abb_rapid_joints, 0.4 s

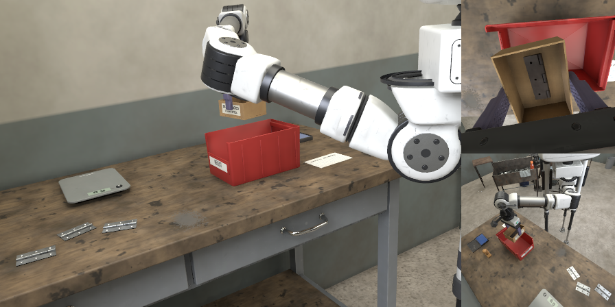R joints 5 111 82 75 71 102 -48, 644 -405 210, 0 0 -100, -58 -81 0, 78. Torso joints 629. Camera 342 683 413, 29 -91 -29, -96 -28 -9
MoveAbsJ [4.8,111.4,82.5,74.9,70.9,102.3,-47.5], vmax, fine, tool0;
g_MoveTo 78.5;
Set_torso [629.3];

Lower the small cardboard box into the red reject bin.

MoveAbsJ [7.4,110.1,84.1,75.2,71.9,100.5,-42.0], vmax, fine, tool0;
g_MoveTo 76.9;
